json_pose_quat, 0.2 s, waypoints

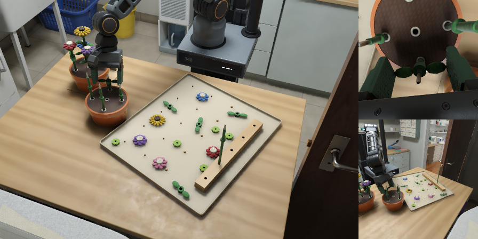R 575 -209 126, 35 10 -93, 28 -96 0, 73. Base. Camera 1383 331 898, -66 -23 -71, -34 94 2
{"arm": {"position": [0.575, -0.209, 0.126], "rotation": [0.024, -0.973, -0.138, -0.182], "gripper": 0.073}, "base": [0.000, 0.000, 0.000]}

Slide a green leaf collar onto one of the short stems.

{"arm": {"position": [0.575, -0.209, 0.119], "rotation": [0.024, -0.973, -0.142, -0.182], "gripper": 0.090}}
